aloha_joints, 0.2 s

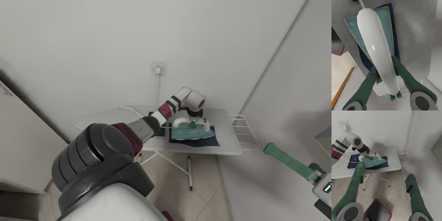R joints 44 17 137 -131 112 -144, 415 -40 1275, 61 57 -55, 48 -82 -31, 100. L joints 34 31 72 -157 96 134, 534 316 998, 18 11 -98, 70 68 20, 17. Torso joints 914. Camera 108 63 1565, 47 53 -70, 75 -66 0
[0.590, 0.532, 1.253, -2.739, 1.673, 2.331, 0.17, 0.772, 0.294, 2.390, -2.288, 1.952, -2.512, 1.00, 0.914]

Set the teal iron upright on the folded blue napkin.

[0.579, 0.537, 1.269, -2.731, 1.675, 2.336, 0.00, 0.770, 0.304, 2.398, -2.278, 1.949, -2.501, 1.00, 0.914]
